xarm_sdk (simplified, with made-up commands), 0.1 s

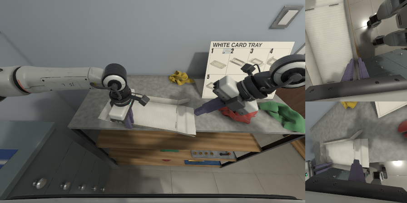R 403 -188 1002, 20 45 -87, -35 -80 -50, 0. L 393 104 922, 1 0 -100, -98 19 -1, 17. Base. Head 0 49. Camera 148 0 1355, 66 0 -75, 0 -100 0
right.set_servo_cartesian([402.8, -188.3, 1002.1, -150.3, -0.1, -23.7])
right.set_gripper_position(0)
left.set_servo_cartesian([393.0, 104.2, 921.7, -179.7, 0.1, -101.2])
left.set_gripper_position(114)
base.move(0.0, 0.0, 0.0)
head.move(0.0, 48.6)

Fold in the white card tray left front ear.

right.set_servo_cartesian([403.1, -188.5, 1001.9, -150.3, -0.1, -23.8])
left.set_servo_cartesian([393.0, 104.1, 921.5, -179.7, 0.2, -101.2])
left.set_gripper_position(0)
base.move(0.2, 0.0, 0.0)
head.move(0.2, 48.5)
